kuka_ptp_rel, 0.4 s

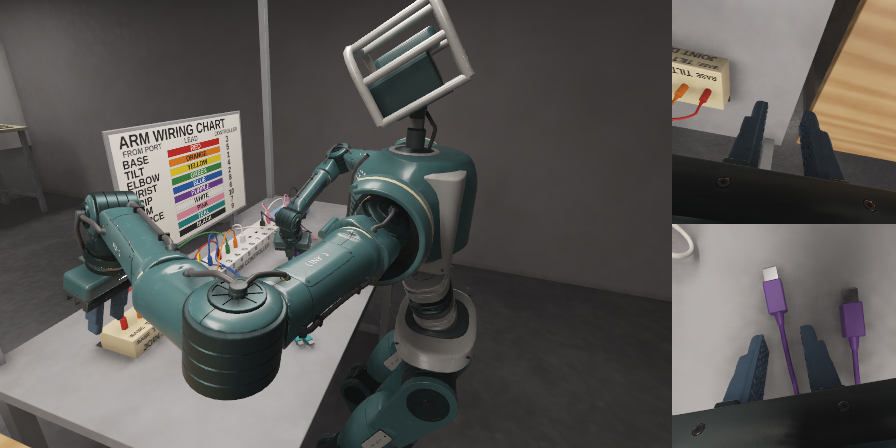R joints 86 35 -116 110 64 -92 -22, 408 -231 16, 12 -48 -87, -97 -24 0, 30. L joints 121 83 -114 112 87 -78 29, 446 410 213, 34 0 -94, 0 100 0, 30. Torso joints 402. Base. Camera -63 753 598, 30 -87 -39, -94 -33 3

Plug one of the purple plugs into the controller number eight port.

R: PTP_REL {A1 0.70, A2 1.91, A3 -1.06, A4 0.70, A5 -1.89, A6 0.00, A7 -1.08}
R: GRIP(30.2)
